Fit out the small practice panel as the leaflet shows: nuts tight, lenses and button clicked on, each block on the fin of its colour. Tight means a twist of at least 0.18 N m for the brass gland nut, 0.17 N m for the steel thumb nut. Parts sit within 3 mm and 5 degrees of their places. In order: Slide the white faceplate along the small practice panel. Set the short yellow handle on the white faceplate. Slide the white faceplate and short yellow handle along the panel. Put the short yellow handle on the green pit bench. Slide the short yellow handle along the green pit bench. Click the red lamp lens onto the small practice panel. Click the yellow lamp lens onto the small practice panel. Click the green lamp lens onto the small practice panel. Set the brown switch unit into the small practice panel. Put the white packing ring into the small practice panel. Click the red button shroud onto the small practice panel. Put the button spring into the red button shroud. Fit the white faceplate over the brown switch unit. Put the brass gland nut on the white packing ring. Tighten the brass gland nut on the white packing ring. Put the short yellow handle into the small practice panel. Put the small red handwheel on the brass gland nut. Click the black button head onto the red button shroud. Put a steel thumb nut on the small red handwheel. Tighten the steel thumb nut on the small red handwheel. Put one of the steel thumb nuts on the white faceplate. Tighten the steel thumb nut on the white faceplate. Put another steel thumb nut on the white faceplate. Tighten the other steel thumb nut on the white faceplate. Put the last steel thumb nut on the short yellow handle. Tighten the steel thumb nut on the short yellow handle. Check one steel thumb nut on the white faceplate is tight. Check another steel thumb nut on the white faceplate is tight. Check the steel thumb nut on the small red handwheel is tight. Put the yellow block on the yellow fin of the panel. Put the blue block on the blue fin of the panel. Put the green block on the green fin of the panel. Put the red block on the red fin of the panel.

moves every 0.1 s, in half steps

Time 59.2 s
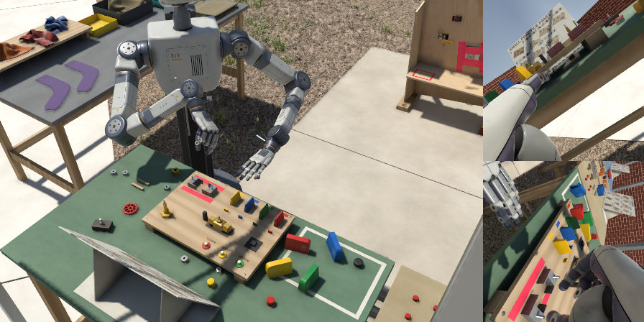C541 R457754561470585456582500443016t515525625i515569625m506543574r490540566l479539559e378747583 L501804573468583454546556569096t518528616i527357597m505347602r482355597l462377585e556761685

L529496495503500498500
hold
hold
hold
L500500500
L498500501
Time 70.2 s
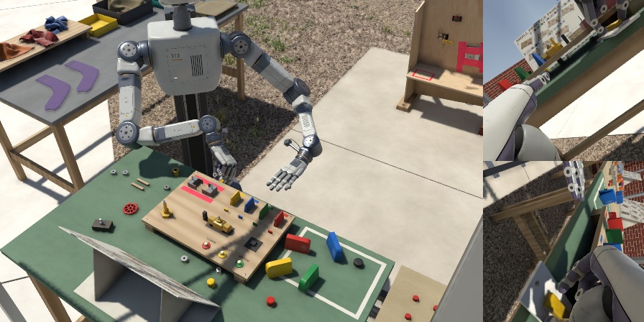C541 R473787553473585456585500448023t515518624i515568625m506544569r490540561l479539555e384758590 L530805558465583457552555565096t517530615i527355596m504346602r482355597l462377585e554764672

R489500483t500506500m500500502r500501503 Li500499498
R491502484m500500502r500500502l500500502
R494502489m500500502r500500502
R496502495i500499500m500500502 Li500497496
Rm500500502r500500501l500500501 Li500497496
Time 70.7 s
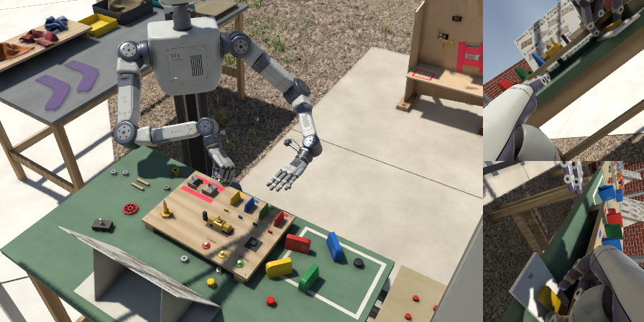C541 R471788550473585456585500448018t515524624i515570626m507543572r490541565l479538558e382758590 L530805558465583457552555565096t517530615i527357597m504346602r482355597l462377585e554764672

Rm500500502l500500501
Rm500500502
Rl500501501
R500502503t500505500i501494500
R495504506500494497500
R492504506500492497500t500505500i500494500
Rt500504500i500493500
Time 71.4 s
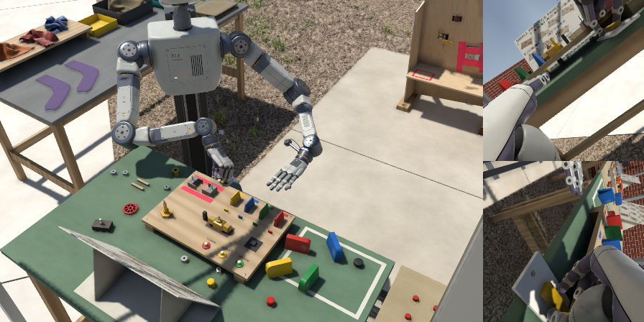C541 R470788550475586455587499450010t515529624i515565626m507543574r490541566l479539559e380758590 L530805558465583457552555565096t517530615i527356596m504346602r482355597l462377585e554764672

R496504501t500504500i500493500
Ri501493499
R500504500t501500500i501496499
R502506503t501507498i502490497m500500499l500500499
R502506506t502516495i503484494m500500497r500500497l501500497
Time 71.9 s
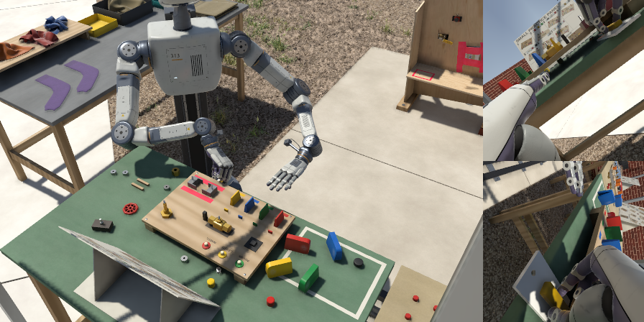C541 R470788551475586455587499451006t515530625i516560626m507543574r490541566l478539559e380758590 L530805558465583457552555565096t517530615i527355596m504346602r482355597l462377585e554764672

R503504508t503521493i504479492
R502502506t502520493m500500497r500500497l501501497 Li500499498
R502500506t502520493m500500497r500500497l501500498
R501498504500500503500m500500497l500500498
R502494506494500505500t504520493m500500497r500500497l500500498
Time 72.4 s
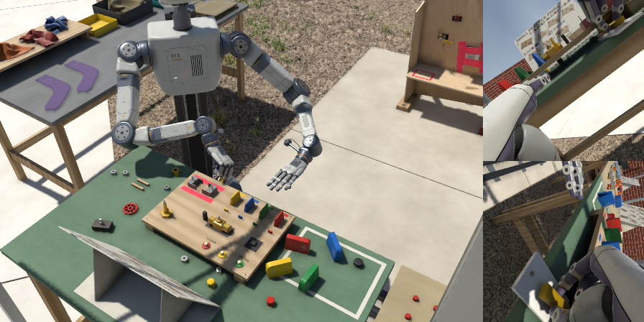C541 R471787552475586455587499451004t514532624i519559626m507544569r491540561l479540555e380758590 L530805558465583457552555565096t517530615i527357598m504346602r482355597l462377585e554764672

R504494509491500504500 Li500497496
R509496516t504513496i499485495m500500497r500500497l500501498
R515498526498500501500t504508498i498490497m500500497l500501498
R520498540m500500497r499501498
R526500551i501490497m500501498l500501499
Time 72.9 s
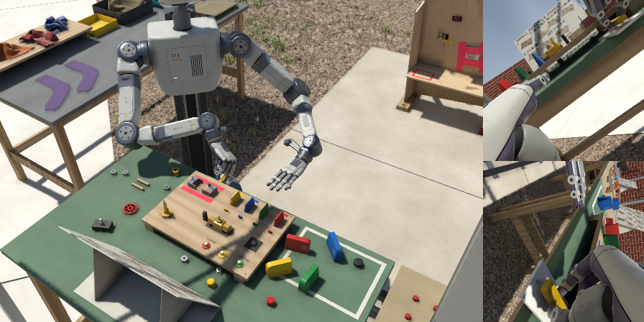C541 R473786557473583451587499451005t517531624i516560626m507544565r490541558l479541552e384759591 L530805558465583457552555565096t517530615i527355596m504346602r482355597l462377585e554764672

R528500554t500509498m500501498l500501499
R529492548r500501499
R525482539e531494501
R517476525
R509478516t500510497r500501499
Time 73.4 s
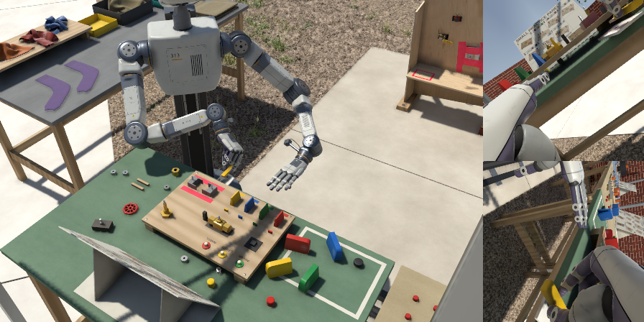C541 R479783568473583451587499451006t517531625i516559626m507545563r490542556l478542551e391760592 L530805558465583457552555565096t517530615i527355596m504346602r482355597l462377585e554764671

R502486506
R501492502
hold
hold
R500482500 L495484504503502500500
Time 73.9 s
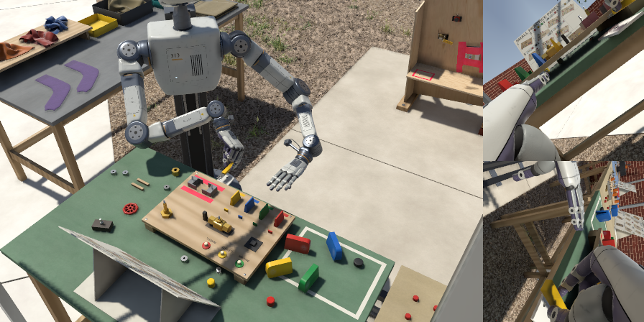C541 R480781569473583451587499451006t517531624i516560626m507545563r490543556l478542551e392759592 L530805558465583457552555565096t517530615i527355596m504346602r482355597l462377585e554764671

R496462498 L489466508508506501500
R480434493500494500500 L484438515514510502500
R458420487500488500500 L480418523521512501500i500499499
R432420476500482500500t499510497i502489496 L480406533526510498500
R414434470500480500500 L481404542531506494500
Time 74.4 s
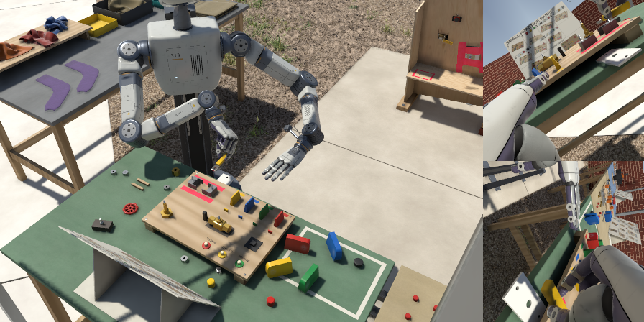C541 R473766566477583450590499457006t516531624i516559626m507545563r490543556l478542551e386754588 L526789563462588472557546568096t517530615i527355595m504346602r482355597l462377585e563752672

R401448465501476502500t500512496i502487495 L483410551533500490500
R395454464501474502500t500510497i501491497e374468493 L484410555534492485500i500501500
R395462464500474500500t501511497i502490497e365466504 L486416558534484479500
R392468464500474500500t501513496i502488496 L492418559532474476500i500502502
R390472461500474500500t501511497i502490497 L498422560528464474500
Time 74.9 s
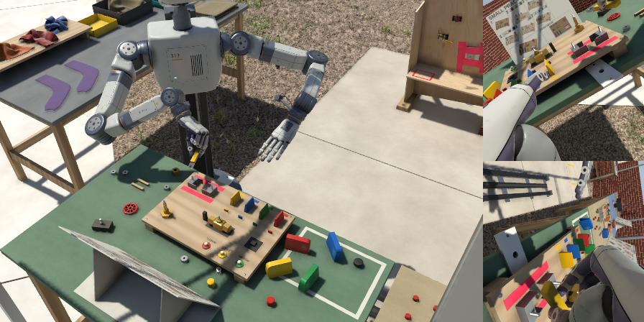C541 R448755557488583446598499478006t515531624i516559626m507545563r490543556l478542551e355746587 L523768577477597495554517582096t517530615i527356595m504346602r482355597l462377585e573729676

R390474461500474500500i501490497 L500426556522456473500
R389476459500474500500 L503430550513452475500
R390480461501472502500t501509498i501490497 L508438544507454477500
R395484464501474502500t501511497i502488496 L510454533502464483500
R407484470502478499500t501513496i502486495 L507472520497474490500
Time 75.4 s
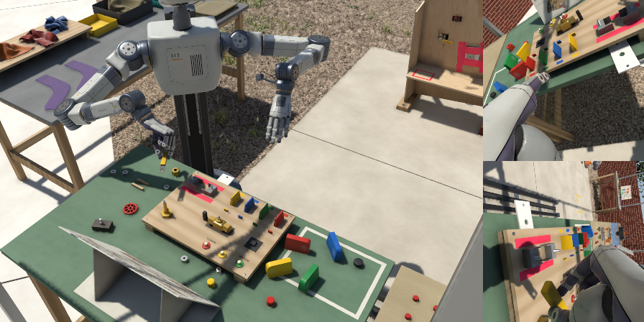C541 R421750548500583444600500501006t515531624i516559626m507545563r490543556l478542551e326736600 L525752589498600501522500598096t517530615i527357597m504346602r482355597l462377585e576716682

R430488478502484499500t501512497i502488496 L504488509
R456492485500488500500t501510497i501491497 L501496502
R481496492
hold
hold
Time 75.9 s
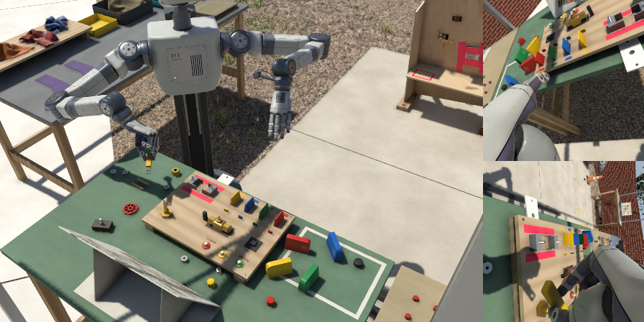C541 R411748544506583445600499510006t515532624i516560626m507545563r490543556l478542551e318732606 L526751590500600499516501599096t517530615i527357597m504346602r482355597l462377585e576714683

hold
hold
B503503503
B511511511
R502502499 B522522523
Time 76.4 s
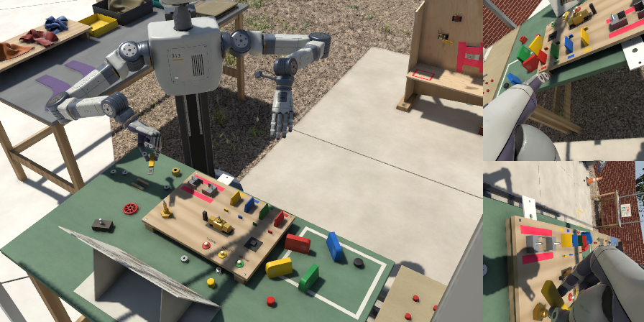C541 R415747542507583444599499511006t515532624i516560626m507545563r490543556l478542551e321732603 L529750591501600499515501599096t517530615i527357597m504346602r482355597l462377585e578714684

B533533534
B541538540
B544539542
B541535539
B534527532
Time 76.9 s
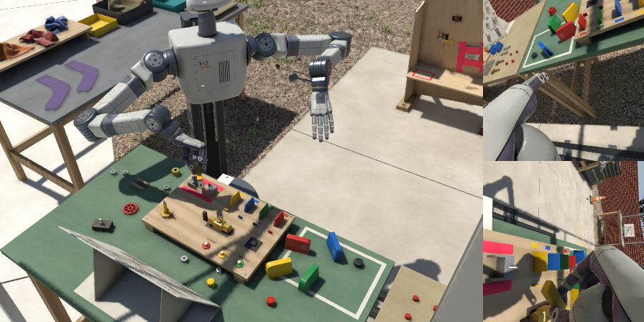C541 R459748525514583446597500525006t515532624i516560626m507545563r490543556l478542551e355732574 L566751588500600500501500600096t517530615i527357597m504346602r482355597l462377585e598714688

R494496505 B523517521
hold
hold
hold
hold
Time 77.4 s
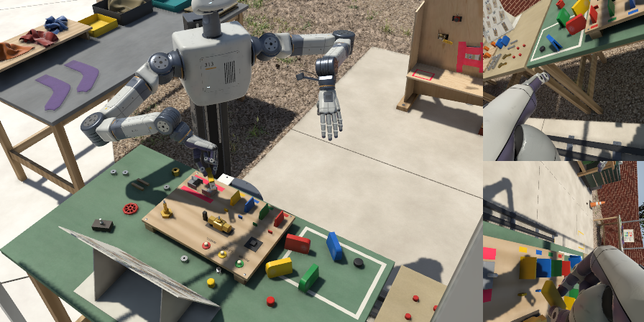C541 R465747523516583446596499527006t515532624i516560626m507545563r490543556l478542551e364732566 L570750589501600499499501600096t517530615i527357597m504346602r482355597l462377585e603714689

hold
hold
hold
hold
hold
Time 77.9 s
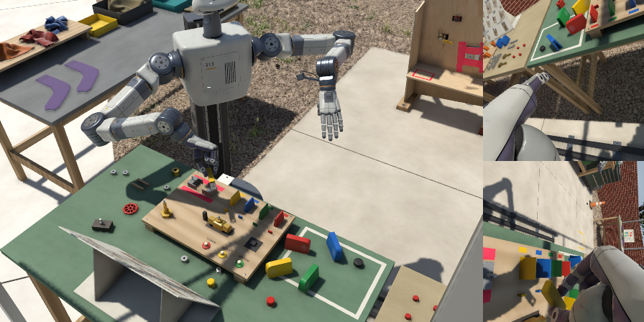C541 R466748523515583446596500527006t515532624i516560626m507545563r490543556l478542551e364732566 L571750589500600500499501600096t517530615i527357597m504346602r482355597l462377585e603714689

hold
hold
R485500494500496500500
R464502489500490500500
R432506476501482502500
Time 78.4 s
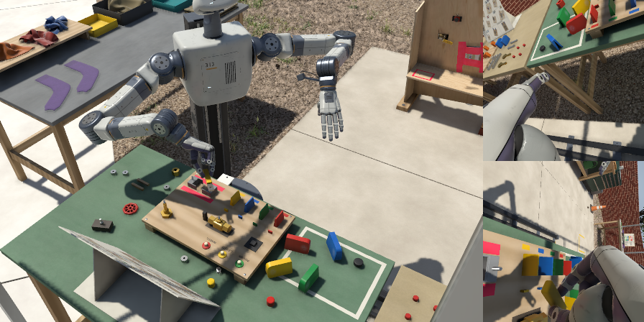C541 R462748521518583447595500531006t515532624i516560626m507545563r490543556l478542551e362731568 L571751588500600499499501600096t517530615i527357597m504346602r482355597l462377585e603714689

R413510468503476500500
R401512462503474500500i502489497
R400516461503472500500t500509498i501490497
R400518461501472502500t501510497
R400520461501472502500t501512497i502487496
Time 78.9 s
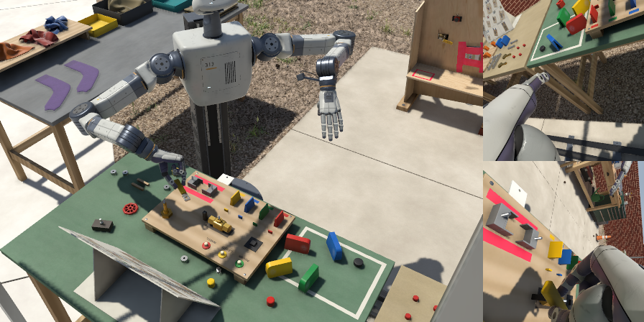C541 R438752512529584454585499552006t515531624i515560626m507545563r490543556l478542551e352727576 L571751589500600499499501600096t517530615i527357597m504346602r482355597l462377585e603714689

R399524463501472502500t501515496i503485495
R398528465502472503500t501516495i503483494
R399532463502472503500t501518494i503482493
R405536461502474503500t502520493i503480492
R409544459500474503500e523508475
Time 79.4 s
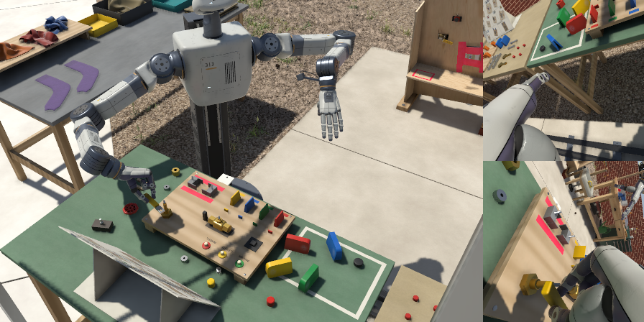C541 R413759503538585463571499571005t515532624i516559626m507545563r490543556l478542551e352728576 L571751589500600499499501600096t517530615i527357597m504346602r482355597l462377585e603714689

R415554461500476503500
R425568467501478504500
R438584474501482504500
R459592483501488504500
R481590492
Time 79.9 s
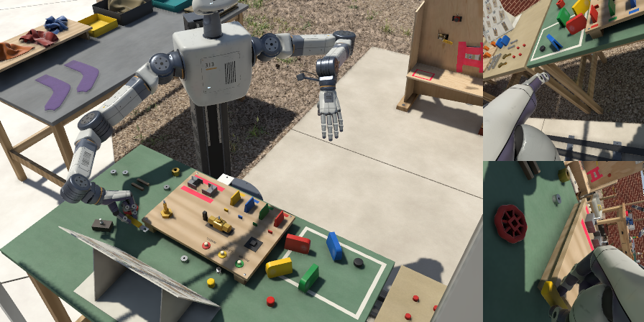C541 R398778497542585470559499581005t515532624i517559626m507545563r490543556l478542551e360732570 L571751588500600500499500600096t517530615i527357597m504346602r482355597l462377585e603714689

R495570496500498503500
R499546498
R499528498
R500518500t502514496i501486495
R500512500t502509498i500491497
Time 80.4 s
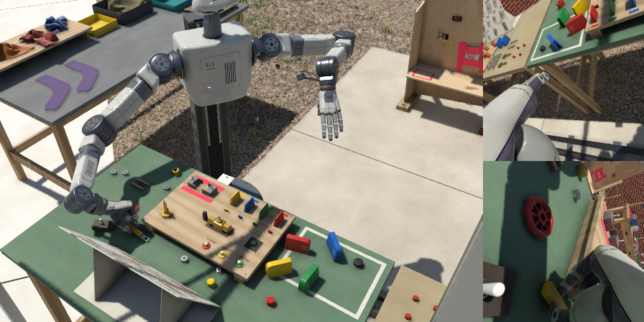C541 R398787497542586470559500581005t515532624i516559626m507545563r490543556l478542551e363736569 L571751588500600500499500600096t517530615i527357597m504346602r482355597l462377585e603714689

R502508499
hold
Rt501510497
hold
hold
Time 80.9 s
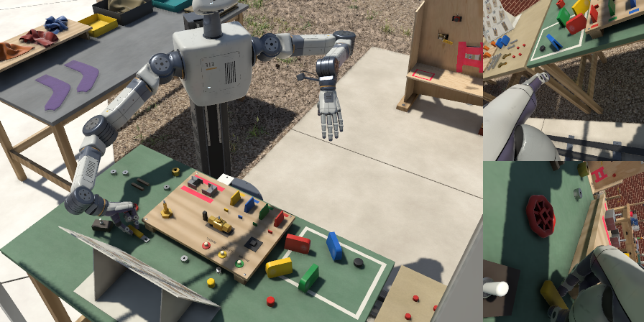C541 R398788497542586470559500581006t516532624i515560626m507545563r490543556l478542551e364737569 L571751589500600500499500600096t517530615i527357597m504346602r482355597l462377585e603714689

Rt501505499i501495499
Rt500499500i500499500
Rt500498500i500502500
Rt500496500i500504499
Rt500491500i499511499m500500502r500499502l500499501
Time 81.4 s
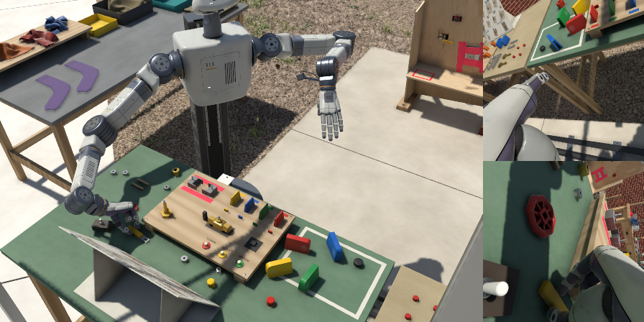C541 R398788497542586470559500581011t516528625i516563626m507545563r490543556l478542551e364737569 L571751589500600500499500600096t517530615i527357597m504346602r482355597l462377585e603714689

Rt499493500i499509500m500497504r500497503l501497503
Rt499497500m500499507r500498506l500498505
Ri500501500m500500506r500499504l500499503
R500492500i500499500m499501506r500500503l500500502
R500476500501504502500m499500505r500500502l501500502
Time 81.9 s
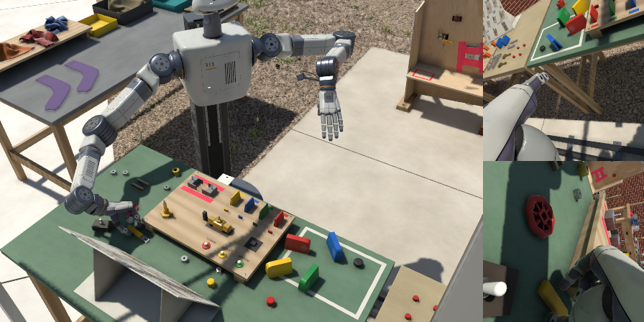C541 R398787497542586470559500581019t515523625i515570626m506543572r490540562l478539556e364737569 L571751588500600500499500600096t517530615i527357597m504346602r482355597l462377585e603714689

R500458500504518505500m500500502r500500502
R500448503509540508500m500500502r500500502e453472533
R499452506514560512500r500500502l500500502e441466545
R499462506517570512500r500500502
R502474503518572511500r500500502l500500502
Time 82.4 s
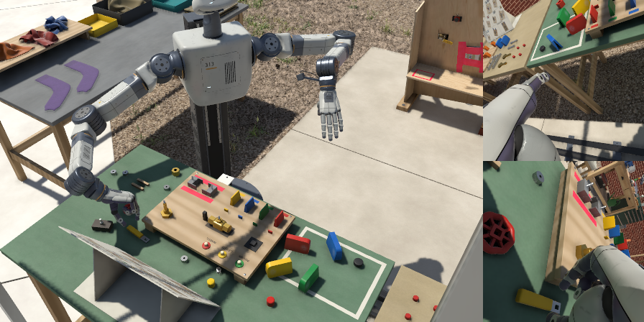C541 R397777497520592466587500549018t515523625i515570626m506543574r490540565l479539559e353730576 L571751589500600499499501600096t517530615i527357597m504346602r482355597l462377585e603714689

R503482500519572508500m500501500
R503486500519572505500
R501488502520572503500
R500490503520572500500
R500492500520572497500
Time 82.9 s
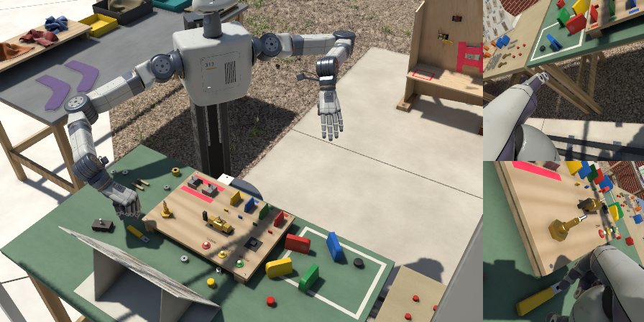C541 R396774498498597477599500490019t515523625i515570626m506544574r490540566l479539560e346724584 L571751589500600500499500600096t517530615i527357597m504346602r482355597l462377585e603714689

R498496501521572494500
R497496500521572491500
R497496500520572490500
R496496498519572488500
R496498501518572487500
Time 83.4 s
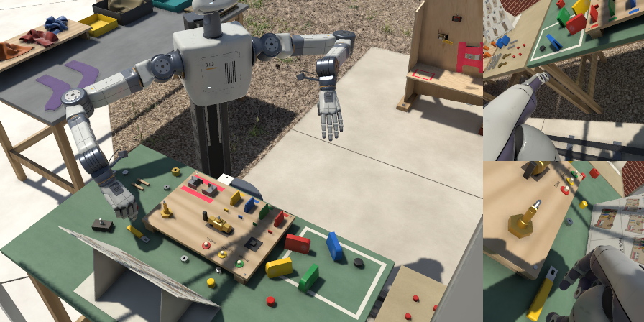C541 R395773499497600497575500434019t515523625i515570626m506544574r490540566l479539560e343719587 L571751589500600500499500600096t517530615i527357597m504346602r482355597l462377585e603714689

R493498500515572484500
R494502502511572482500
R494502502509572483500
R494502502508572481500
R492502503506572478500
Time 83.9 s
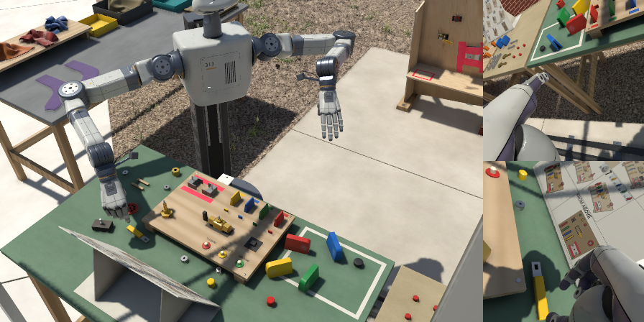C541 R394774500513599503523500403019t515523625i515570626m506544574r490540566l479539560e340714591 L571751589500600500499500600096t517530615i527357597m504346602r482355597l462377585e603714689

R491506504503572478500
R494506505500572477500
R495510506497574477500
R495512506496574478500
R495520506493570480500
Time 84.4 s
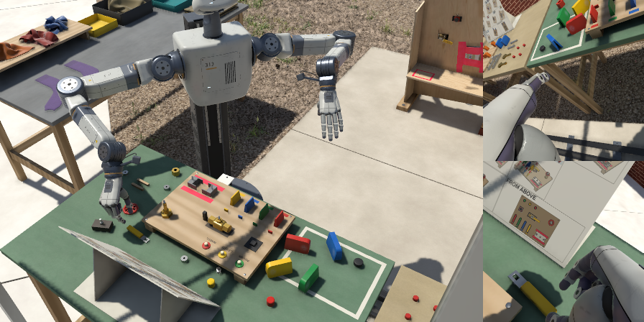C541 R394776501530595488462500407019t515523625i515570626m506544574r490540566l479539560e338710594 L571751589500600500499500600096t517530615i527357597m504346602r482355597l462377585e603714689

R496526505491564482500
R498534504492550486500
R498534504497530492500
R498528501499514498500
hold
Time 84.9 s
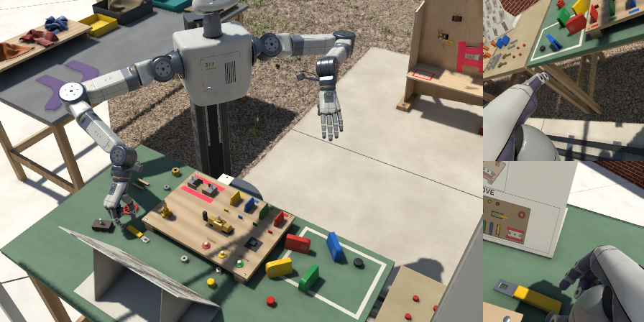C541 R393783501531592474436500423019t515523625i515570626m506544574r490540566l479539560e340715592 L571751588500600500499500600096t517530615i527357597m504346602r482355597l462377585e603714689

R500504500
hold
hold
R497508500500498500500
R494518499500496497500
R494526499
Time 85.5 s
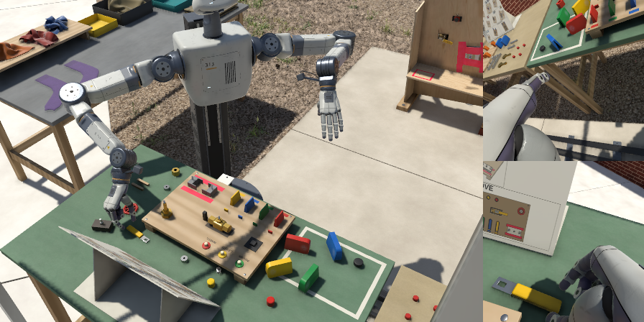C541 R393785501532591475438500422019t515523625i515570626m506544574r490540566l479539560e340716592 L571751589500600500499500600096t517530615i527357597m504346602r482355597l462377585e603714689

R500528500500498500500
R503524500
R502518499
R499510498
hold
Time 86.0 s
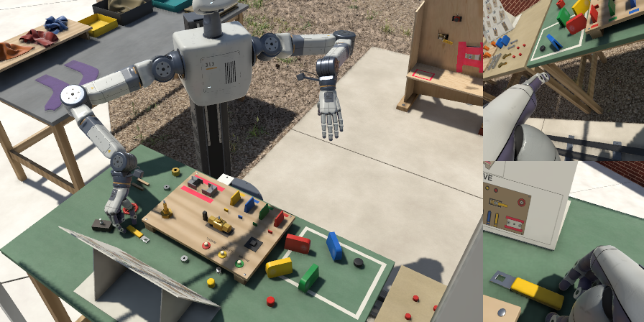C541 R393789501532591474438500421019t515523625i515570626m506544574r490540566l479539560e340718591 L571751589500600499499501600096t517530615i527357597m504346602r482355597l462377585e603714689

Rt500501500
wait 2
Rt500506500i501493500
hold
Ri500493500
Rt499507499i500493499
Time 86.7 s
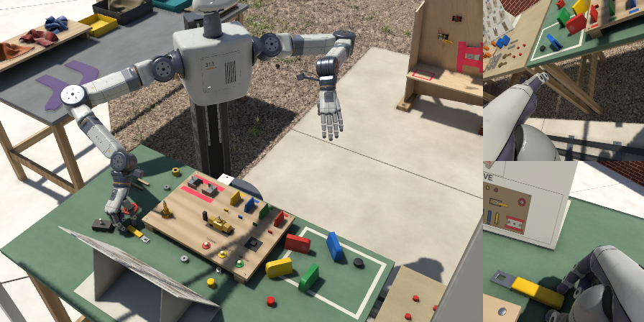C541 R393789501532591475438500421012t516526625i515563626m506544574r490540566l479539560e340718591 L571751589500600499499501600096t517530615i527357597m504346602r482355597l462377585e603714689

Ri500493500
Rt499506500i501494500
R503506498500498500500t499501500i500499500
R510506493500496500500t500507498i501493497m500500499r500500499l500500499
R521506481500490500500t500513495i502487494m500500497r500500497l500500497e509512486
